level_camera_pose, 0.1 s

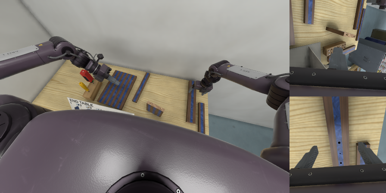R 412 684 361, 0 100 0, 97 0 -24, 92. L -164 484 320, 68 71 -18, 69 -71 -17, 0. Base. Camera 788, 0 90 43, 100 0 0
R603671340500600500597500476092 L459621330568571482569429483000 B500500500

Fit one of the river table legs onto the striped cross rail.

R603676340500600500597500476092
